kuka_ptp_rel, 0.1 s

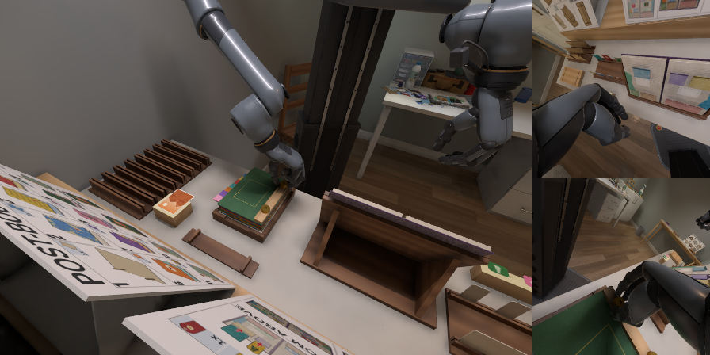R joints -34 55 -34 121 59 -39 -70, 174 -205 81, 0 -1 -100, 10 100 -1, 21, tips 17 27 124, 25 65 124, 6 65 125, -13 42 57. L joints -1 27 -52 134 3 -113 76, 306 84 271, -43 -8 -90, -83 -34 44, 10, tips 17 -33 124, 25 -60 124, 6 -61 125, -14 -61 121. Torso joints 932. Base. Camera 676 -337 513, -76 12 -64, 9 99 8

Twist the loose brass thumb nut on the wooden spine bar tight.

R: PTP_REL {A1 5.53, A2 0.96, A3 -3.46, A4 -0.76, A5 2.31, A6 -6.28, A7 -7.29}
R: GRIP(28.9)
R: SET_ring({ring_x 0.0, ring_y 0.3, ring_z 1.4})
L: PTP_REL {A1 0.07, A2 -0.10, A3 -0.09, A4 0.11, A5 -0.06, A6 -0.24, A7 0.06}
L: GRIP(10.6)
SET_torso({t1 -0.9})
